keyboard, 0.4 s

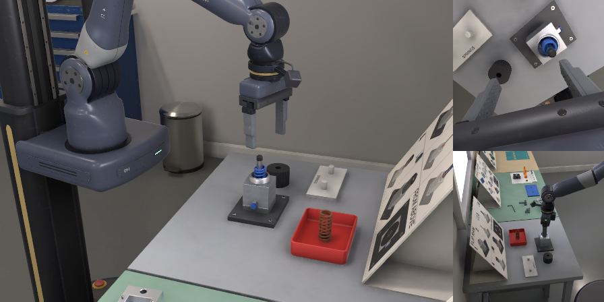R 71 422 1035, 1 100 -1, -67 0 -74, 85. Base. Camera 1423, -1 40 92, 100 2 0

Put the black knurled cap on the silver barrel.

> d25 f25 w65 q6
